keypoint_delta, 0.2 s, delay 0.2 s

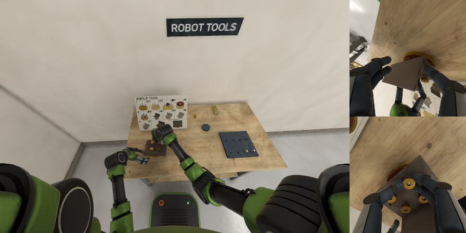R -116 816 396, -1 100 -1, 80 0 -60, 15, tips 0 -16 144, 12 17 146, -12 16 146. L -208 800 285, 61 77 17, -58 29 76, 69, tips 0 44 145, 12 -42 146, -12 -42 146. Base. Head 0 52. Camera 887, 0 78 62, 100 0 0

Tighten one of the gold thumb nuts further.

R501500500498500505507499499t500497500i500503500m500504500 L500500500498501504503499497t500499500i500500500m500500500 B500500500 E500500
